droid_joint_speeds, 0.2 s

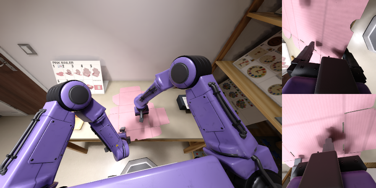R joints 121 -8 22 99 -26 -31 57, 454 -73 28, 0 0 -100, 0 -100 0, 0. L joints 109 -12 30 128 -123 -72 93, 346 70 -3, 57 0 -82, -82 0 -57, 94. Torso joints 785. Base. Camera 127 -13 697, 63 -11 -77, -17 -99 0

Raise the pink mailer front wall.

[-0.04, -0.01, -0.02, -0.02, -0.01, 0.02, -0.01, 1.00, 0.00, 0.00, -0.01, -0.01, -0.01, 0.01, 0.00, 0.00, 0.000, 0.000, 0.000, 0.00]
